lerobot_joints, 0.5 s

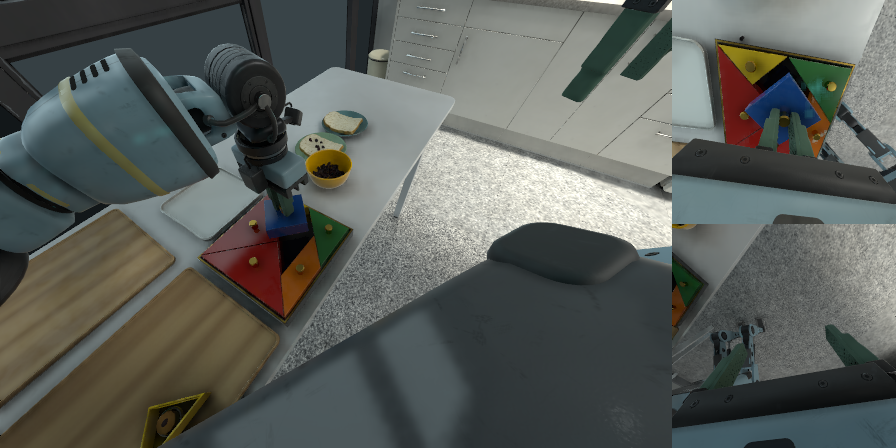R joints 57 118 6 114 127 -105 24, 323 -447 332, 0 0 -100, 0 -100 0, 110. L joints 124 1 -84 79 -90 96 15, 502 -69 116, -2 -1 -100, -90 -44 2, 14. Torso joints 302. Base. Camera 211 -33 442, 52 -26 -81, -45 -89 0
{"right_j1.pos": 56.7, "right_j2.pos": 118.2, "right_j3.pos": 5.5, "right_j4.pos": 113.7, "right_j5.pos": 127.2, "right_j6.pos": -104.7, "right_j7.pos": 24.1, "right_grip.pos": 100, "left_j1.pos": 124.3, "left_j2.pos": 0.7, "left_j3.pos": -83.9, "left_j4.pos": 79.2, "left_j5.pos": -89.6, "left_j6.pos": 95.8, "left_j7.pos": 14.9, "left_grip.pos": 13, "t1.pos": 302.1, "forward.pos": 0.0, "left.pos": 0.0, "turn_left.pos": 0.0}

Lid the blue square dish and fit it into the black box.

{"right_j1.pos": 56.8, "right_j2.pos": 118.1, "right_j3.pos": 5.5, "right_j4.pos": 113.6, "right_j5.pos": 127.2, "right_j6.pos": -104.7, "right_j7.pos": 24.1, "right_grip.pos": 100, "left_j1.pos": 122.6, "left_j2.pos": -1.9, "left_j3.pos": -85.5, "left_j4.pos": 74.2, "left_j5.pos": -91.9, "left_j6.pos": 93.3, "left_j7.pos": 11.6, "left_grip.pos": 0, "t1.pos": 302.1, "forward.pos": 0.0, "left.pos": 0.0, "turn_left.pos": 0.0}
